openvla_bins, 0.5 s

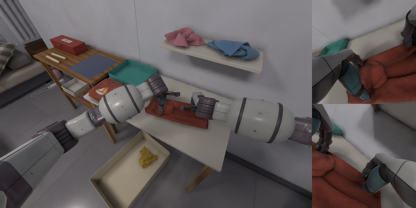R 229 22 797, 5 49 87, 21 -86 47, 14, tips 22 41 153, 30 75 155, 6 76 155. L 31 8 818, -1 73 68, -7 68 -73, 96, tips 21 1 153, 30 -116 155, 6 -116 155. Base. Head 12 48. Camera 1382, 0 -67 -74

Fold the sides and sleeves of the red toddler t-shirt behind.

129 133 125 98 129 140 31 128 128 128 128 128 128 128 128 128 128 128 128 128 128 128 204 128 128 128 128 128 128 128 128 128 128 128 128 128 128
